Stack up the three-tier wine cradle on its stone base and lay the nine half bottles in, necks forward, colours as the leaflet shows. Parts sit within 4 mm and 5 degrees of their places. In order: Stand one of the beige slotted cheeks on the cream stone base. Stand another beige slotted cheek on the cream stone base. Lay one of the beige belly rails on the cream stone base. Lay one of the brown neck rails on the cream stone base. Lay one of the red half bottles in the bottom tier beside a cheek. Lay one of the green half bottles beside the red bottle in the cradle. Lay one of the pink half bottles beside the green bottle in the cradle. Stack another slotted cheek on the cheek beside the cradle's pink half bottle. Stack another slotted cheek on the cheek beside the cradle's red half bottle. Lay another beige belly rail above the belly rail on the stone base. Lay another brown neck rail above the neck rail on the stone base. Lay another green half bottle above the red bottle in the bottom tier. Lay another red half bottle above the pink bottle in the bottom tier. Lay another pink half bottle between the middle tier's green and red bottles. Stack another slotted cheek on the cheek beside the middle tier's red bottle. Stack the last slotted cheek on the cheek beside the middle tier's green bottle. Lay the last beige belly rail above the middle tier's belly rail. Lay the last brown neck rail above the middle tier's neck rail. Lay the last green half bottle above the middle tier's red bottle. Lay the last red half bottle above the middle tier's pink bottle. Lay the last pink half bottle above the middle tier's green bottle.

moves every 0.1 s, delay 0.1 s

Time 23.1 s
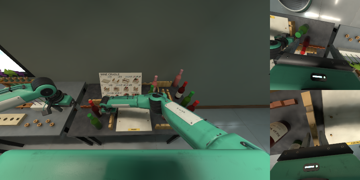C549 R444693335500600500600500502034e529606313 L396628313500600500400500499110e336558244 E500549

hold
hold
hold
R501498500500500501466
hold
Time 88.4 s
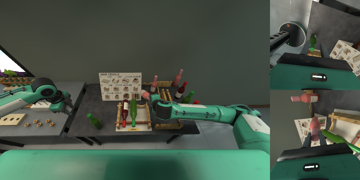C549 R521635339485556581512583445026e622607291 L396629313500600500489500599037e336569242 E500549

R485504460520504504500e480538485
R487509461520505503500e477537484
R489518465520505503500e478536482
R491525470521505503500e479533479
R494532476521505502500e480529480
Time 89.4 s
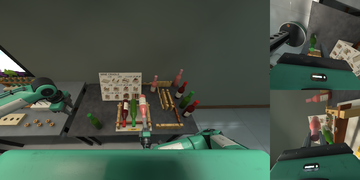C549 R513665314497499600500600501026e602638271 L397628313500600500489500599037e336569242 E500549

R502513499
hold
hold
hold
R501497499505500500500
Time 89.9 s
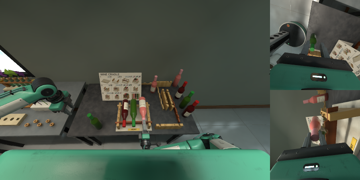C549 R513669314497500600500600500026e602639269 L396628313500600500489500599037e336569242 E500549

R501497499506500500500
R500500498
R499504498505500500500
R499508498
R500511498
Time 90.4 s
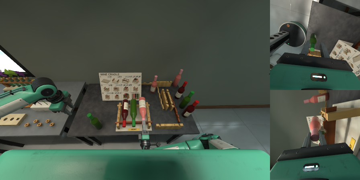C549 R512671314497496600500600504026e600640269 L396628313500600500489500599037e336569242 E500549

R500512498
R500510499
R501506499503499500500
R501503500502499500500
R501500500501500500500
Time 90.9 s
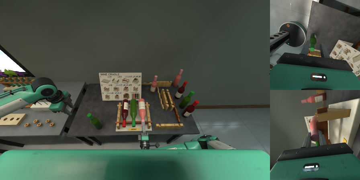C549 R512677313496497600500600503026e599641267 L397628313500600500489500599037e336569243 E500549

hold
hold
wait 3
R502497499
hold
hold
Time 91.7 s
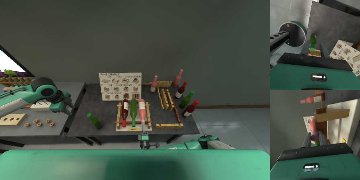C549 R512677314496499600500600501026e599641267 L397628313500600500489500599037e336569243 E500549

hold
R501498499501500500514
R501498499501500500511
hold
hold
R501500492
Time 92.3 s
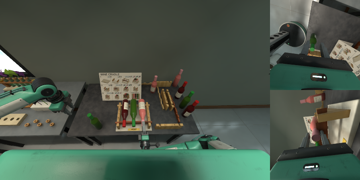C549 R512677314496498600500600502037e599641268 L397628313500600500489500599037e336569243 E500549

R501500481e499503494
R501497473e500504492
R501493472500501501500e502504487
R504482479498502502500e508504479
R507466489494505502500e513500482
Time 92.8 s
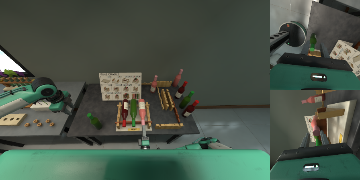C549 R512675304497499600500600501037e601643261 L397628313500600500489500599037e336569243 E500549

R512459499491508504496
R516463508488510506500e511498487
R520474515487511508500e509499484
R523483520487512508500
R525491523487512509500
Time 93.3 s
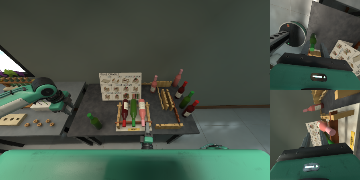C549 R520659307512519597489598482033e606642255 L397628313500600500489500599037e336569243 E500549

R525497525487512509500
R525502525487512510500
R525505525488512511500
R525507524489512511500
R524507524489512511500e505495507
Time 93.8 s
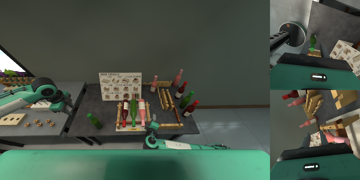C549 R532659320526544586467588465033e609640256 L396629313500600500489500599037e336569243 E500549

R524507525489512512500
R524506526489512513500
R523506525490512513500
R522505524491512513500
R523504525491512514500
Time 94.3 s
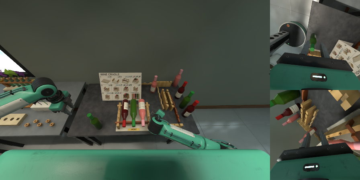C549 R544663334531565569441570460033e611637259 L396628313500600500489500599037e336569243 E500549

R524503526492512514500
R523503525493512515500
R522502525494512515500
R522501525494512515500
R522501525494512515500
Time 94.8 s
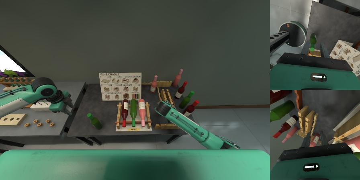C549 R555665348525581552418546467033e612636261 L396628313500600500489500599037e336569243 E500549

R521502525495512515500e501496508
R521502527496512516500
R522503527497512516500
R521505528498512516500
R520509530499511515500
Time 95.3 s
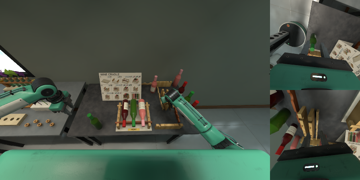C549 R566667362511591541403518484033e612635264 L396629313500600500489500599037e336569242 E500549

R520516534499510514500
R516521530499508511500
R509522522
R504517512501501501500
R501508503501500500500
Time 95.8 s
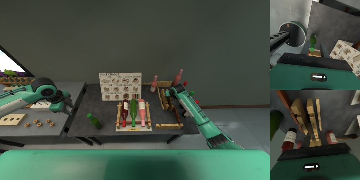C549 R573676376499592538400500497033e607636269 L396629313500600500489500599037e336569242 E500549

hold
hold
R501500499
hold
hold
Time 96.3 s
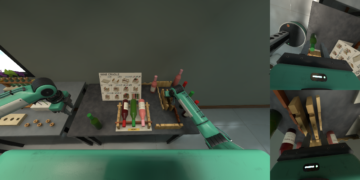C549 R573677377499592539400500497033e607636269 L396629313500600500489500599037e336569242 E500549

R500500500
hold
hold
R501500499
hold
R501501499
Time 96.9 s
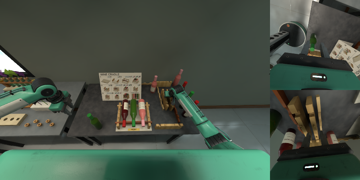C549 R573678377499592539400500497033e607636269 L396629313500600500489500599037e336569242 E500549

R501511503
R500523508
R500529511
R500528512
R501522509
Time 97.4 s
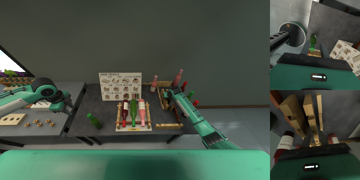C549 R573689381499592539400500497033e603637271 L396629313500600500489500599037e336569242 E500549

R501515506
R501509502
R500504501
hold
hold
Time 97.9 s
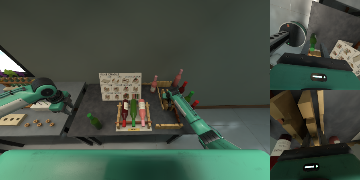C549 R573694384499592539400500497033e600638273 L396628313500600500489500599037e336569242 E500549

R501499499500500500467
hold
hold
hold
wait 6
R501489499
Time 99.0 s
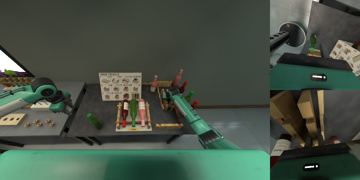C549 R573694384499592539400500497018e600638273 L396629313500600500489500599037e336569242 E500549

R500479498
R494467493
R487461485
R478462477
R471468472
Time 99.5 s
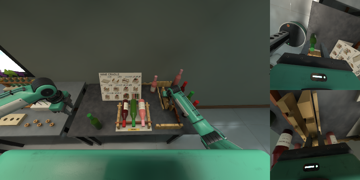C549 R568678378499592539400500497018e603637271 L396628313500600500489500599037e336569242 E500549

R466476468
R464480467
R463483465
R463485463
R464486462
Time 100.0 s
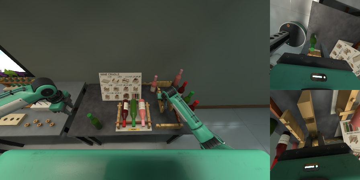C549 R550668361499592539400500497018e600642264 L396629313500600500489500599037e336569242 E500549

R464486463
R464486464e486509495
R463487464e484509495
R465489466e482509495
R469492470e482508495
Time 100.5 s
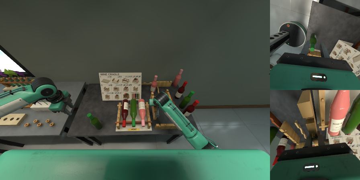C549 R531661343499592539400500497018e593646260 L396628313500600500489500599037e336569242 E500549

R479500478
R489507487
R496507494
R500503498
hold
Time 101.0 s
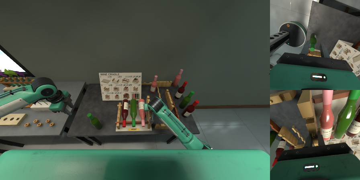C549 R525663337499592539400500497018e589648258 L397628313500600500489500599037e336569243 E500549

hold
R500500499
R500503499
R500506499
R501507499
R502507498
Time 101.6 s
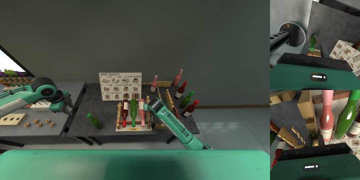C549 R525665337499592539400500497018e589649257 L397628313500600500489500599037e336569243 E500549

R501507499
R501506500
R501504500
hold
hold
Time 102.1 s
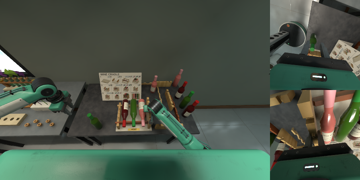C549 R525668337499592539400500497018e590649256 L397628313500600500489500599037e336569243 E500549

hold
R501501499500500500514
R501501499500500500511
hold
hold
R500493497
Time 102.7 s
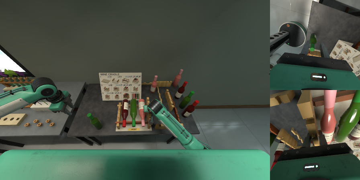C549 R525669337499592539400500497029e590649255 L397628313500600500489500599037e336569243 E500549

R500483493
R502472490
R506463489499500500500
R514465496497500500505
R523477508496500500500
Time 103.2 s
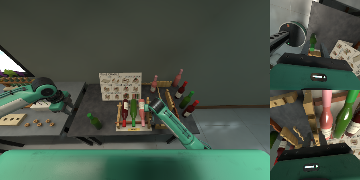C549 R526657333499592538400500497029e590648259 L397628313500600500489500599037e336569243 E500549

R531493521494500500500
R535508531492500500500
R538517537492500500500
R538520538492500500500
R540518538492500500500
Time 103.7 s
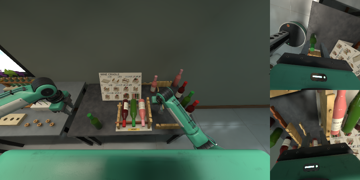C549 R542658347499596526400500497034e595643267 L396628313500600500489500599037e336569242 E500549

R541515537492500500500
R543513535492500500500
R544511535492500499500
R546509534492500499500
R547506534492501500500
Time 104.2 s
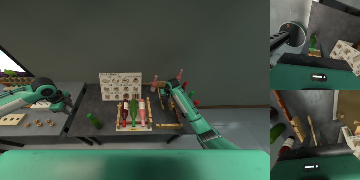C549 R564666367500599511400500497034e600634279 L396628313500600500489500599037e336569242 E500549

R546508531493501500500
R542513529494500500500
R533517522
R519519512499500499500
R509517504
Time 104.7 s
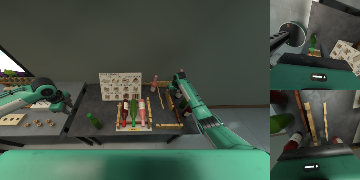C549 R584672381499600500400499497034e600626290 L396628313500600500489500599037e336569242 E500549

hold
hold
hold
hold
R500512498
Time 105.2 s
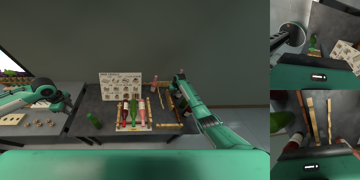C549 R585676382500600500400500497034e600627290 L396628313500600500489500599037e336569242 E500549

R500525497
R500533497
R501531499
R501525500
R501517500
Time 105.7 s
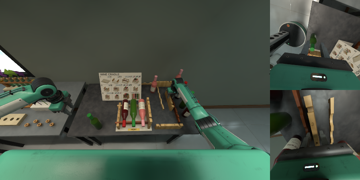C549 R585689382500600500400500497034e597629289 L396628313500600500489500599037e336569242 E500549

R500509499
R500504499
hold
R501499499
R501499499500500500466
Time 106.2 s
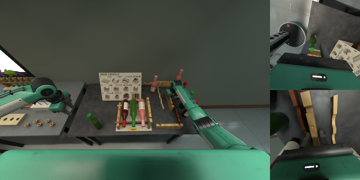C549 R585693382500600500400500497034e596629289 L396628313500600500489500599037e336569242 E500549

hold
hold
hold
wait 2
R501487499
R502473499
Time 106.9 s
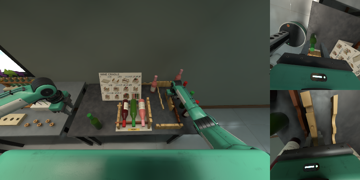C549 R585693382500600500400500497018e596629289 L396628313500600500489500599037e336569242 E500549

R501458499
R499449498
R497443499e511488507
R493442499e508486510
R488444499
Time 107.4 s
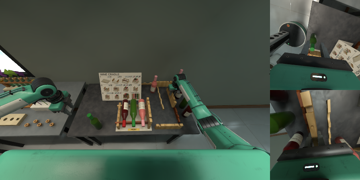C549 R584669382501600501400501497018e602625291 L396628313500600500489500599037e336569242 E500549

R483445499
R474450498
R466454498e497484519
R457462497e502477521
R453471497e502475521
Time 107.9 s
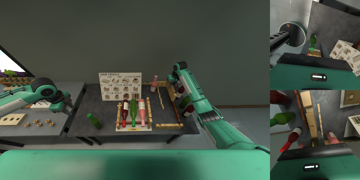C549 R571644381501600500400501497018e601617299 L396628313500600500489500599037e336569242 E500549

R448483496e496477521
R445491496e493479521
R444494493e491479521
R444494491e490478520
R446494487e489476520
